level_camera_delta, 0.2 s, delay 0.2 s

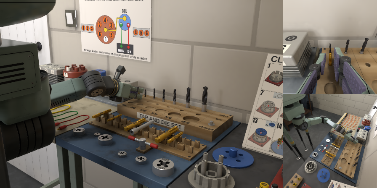R -17 349 1124, 57 35 74, 79 1 -62, 17. Base. Camera 416, 0 30 95, 100 -1 0

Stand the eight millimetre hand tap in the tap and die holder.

R485492481491500506500 B500500500
